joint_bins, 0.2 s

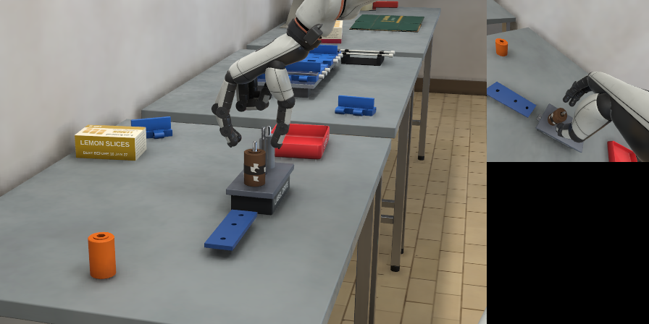R joints 11 3 106 11 45 -48, 637 -35 994, 0 1 -100, 98 21 0, 58, tips 21 27 177, 34 106 179, 9 106 178, -14 57 94, -30 55 85. Torso joints 405. Base. Camera -4 1235 1404, 44 -84 -31, -89 -46 0

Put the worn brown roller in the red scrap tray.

128 131 135 135 117 125 108 128 128 128 128 128 128 128 128 128 128 128 128 128 128 128 128 128 128 128
